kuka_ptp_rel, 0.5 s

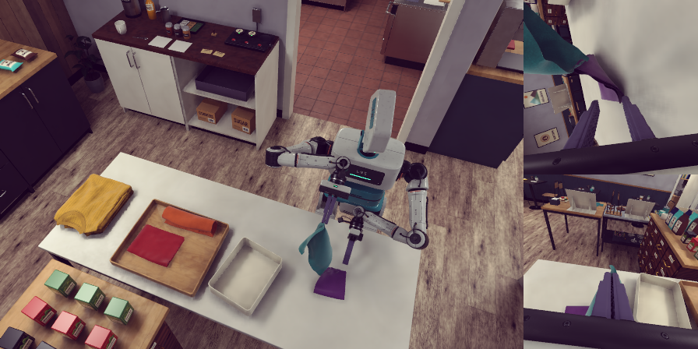R joints 116 31 -81 132 60 -102 95, 475 -90 407, 88 0 -47, 0 -100 0, 2. L joints 65 18 -116 123 -5 -105 23, 439 51 54, 88 0 -47, -47 0 -88, 43. Torso joints 362. Base. Camera 1346 -31 1721, -59 -24 -77, -37 93 -1

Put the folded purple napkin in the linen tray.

R: PTP_REL {A1 0.54, A2 0.06, A3 0.84, A4 -0.78, A5 0.89, A6 -0.08, A7 -0.94}
R: GRIP(0.8)
L: PTP_REL {A1 -2.23, A2 0.72, A3 7.29, A4 0.01, A5 1.47, A6 2.43, A7 6.52}
SET_torso({t1 -7.2})
